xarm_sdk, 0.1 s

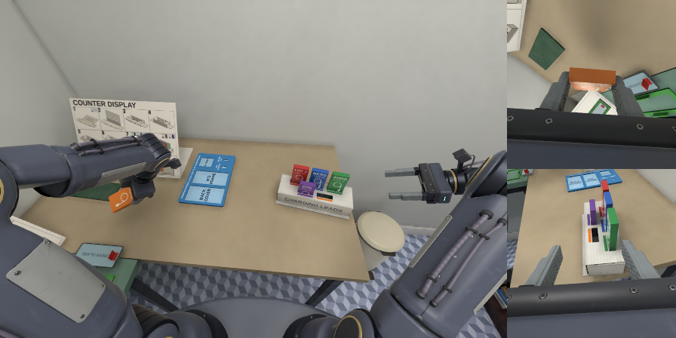R 451 -396 983, 23 89 -39, 97 -25 0, 76. L 417 375 959, 9 57 -82, -82 -43 -38, 52. Base. Head 2 47. Camera 52 2 1467, 68 2 -73, 3 -100 0
right.set_servo_cartesian([451.0, -396.2, 982.9, 179.9, -66.8, 75.8])
right.set_gripper_position(586)
left.set_servo_cartesian([417.1, 375.1, 959.2, -155.0, 25.1, -51.2])
left.set_gripper_position(404)
base.move(0.0, 0.0, 0.0)
head.move(1.7, 47.1)

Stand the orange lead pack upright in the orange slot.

right.set_servo_cartesian([451.0, -396.1, 982.9, 179.9, -66.8, 75.8])
left.set_servo_cartesian([417.9, 332.1, 964.1, -153.9, 20.0, -48.8])
left.set_gripper_position(359)
base.move(-0.1, -0.1, 0.0)
